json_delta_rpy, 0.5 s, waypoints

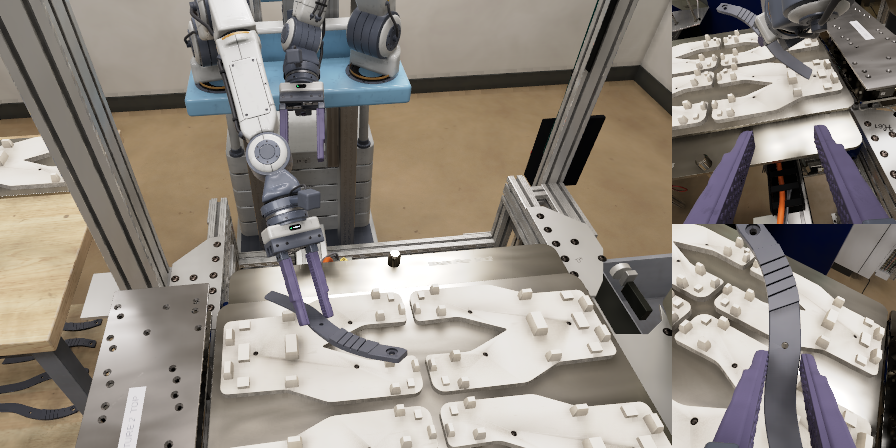R 992 -15 114, 79 20 -58, 36 -92 18, 28. L 685 -10 169, 86 -7 -50, -9 -100 -2, 52. Camera 1413 -27 719, -70 7 -71, 11 99 0

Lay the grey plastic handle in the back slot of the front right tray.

{"right": {"position": {"x": 21.1, "y": 4.0, "z": -9.0}, "rotation": {"roll": -7.2, "pitch": 0.5, "yaw": 22.0}, "grip": 0.23}, "left": {"position": {"x": 0.3, "y": -0.2, "z": -0.3}, "rotation": {"roll": -0.1, "pitch": 0.0, "yaw": 0.3}}}
